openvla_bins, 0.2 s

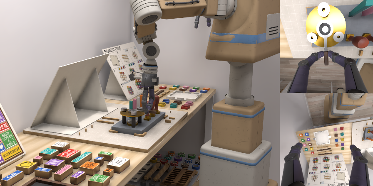R 316 -344 2044, -1 97 23, -56 19 -81, 126, tips 0 -74 146, 0 74 147. L 31 67 1596, -5 98 18, 38 -15 91, 5, tips 0 10 145, 0 -12 146. Base. Camera 540, 1 -97 -23

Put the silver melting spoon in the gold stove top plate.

128 128 128 128 128 128 255 128 128 128 128 128 128 128 132 129 128 128 128 0 128 128 128 128 128 128 128 128 128
